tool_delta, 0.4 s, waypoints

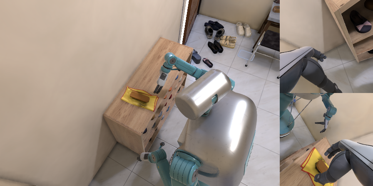R 52 1101 719, -25 96 9, -39 -2 -92, 63, tips 15 7 125, 21 86 126, 4 86 126. L -29 1310 289, 20 98 -4, 96 -20 -19, 96, tips 15 12 123, 21 -106 124, 4 -106 125. Camera 1853, -6 85 53, 100 7 0

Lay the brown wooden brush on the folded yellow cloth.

R523486481500501500501t500500500i500500500m500500500 L500500500500500500500
